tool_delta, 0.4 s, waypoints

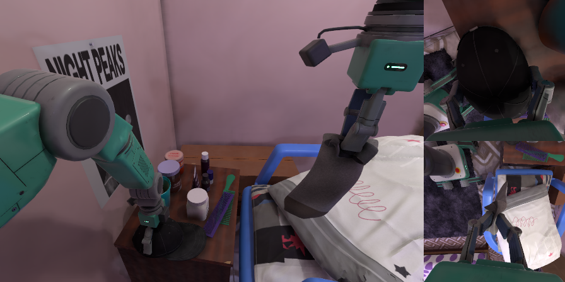R 202 152 251, 0 100 -1, 34 1 94, 7. L -179 607 409, 0 100 0, 23 0 97, 110. Base. Head 0 30. Camera 1139, 0 52 85, 100 0 0

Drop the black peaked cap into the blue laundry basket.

R500500500500500500497 L500500500500500500487
